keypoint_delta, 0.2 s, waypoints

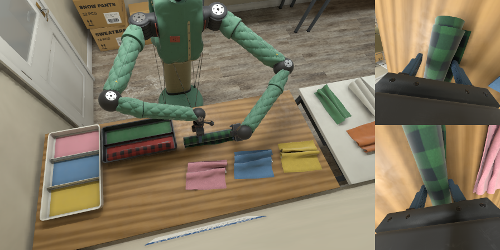R 87 1234 491, 7 94 -34, 19 -35 -92, 52. L 321 1233 531, -9 91 40, 19 41 -89, 72. Base. Camera 1272, 1 90 43, 100 -1 0

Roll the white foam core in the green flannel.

R504495481494499530493520533 L496492516509499462507525471 B500500500
